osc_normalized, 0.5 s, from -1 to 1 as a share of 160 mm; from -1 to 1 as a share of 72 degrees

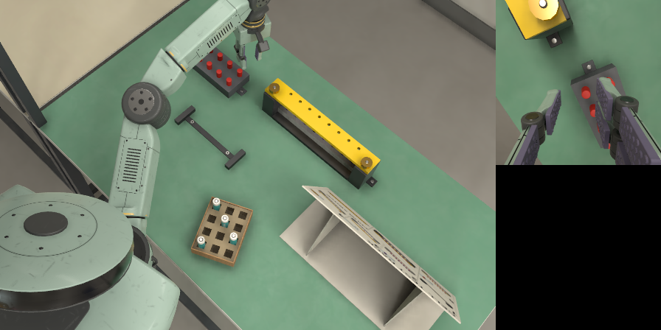R 870 75 157, -1 -1 -100, -81 59 0, 36. Base. Camera 76 -358 1367, 38 20 -90, 52 -85 3

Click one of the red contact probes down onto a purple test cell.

[0.045, 0.178, -0.276, 0.001, -0.001, 0.283, 0.40, 0.000, 0.000, 0.000]
